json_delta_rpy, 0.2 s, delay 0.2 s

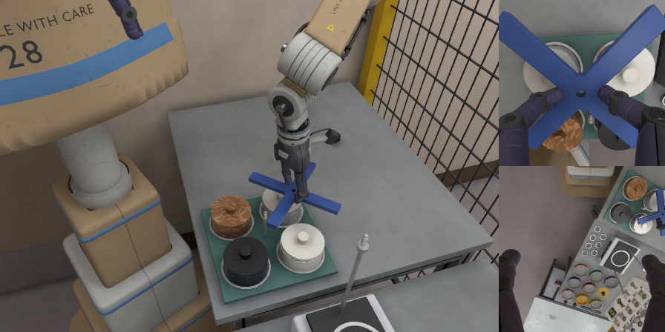R 282 -35 573, 0 0 -100, 0 100 0, 126, tips 0 -74 146, 0 74 147. L 285 305 147, 3 7 -100, 92 -38 0, 33, tips 0 24 145, 0 -26 146. Base. Camera 660 -111 740, -57 45 -69, 63 78 -1

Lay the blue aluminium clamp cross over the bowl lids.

{"left": {"position": {"x": -3.9, "y": -17.9, "z": -0.3}, "grip": 0.15}}
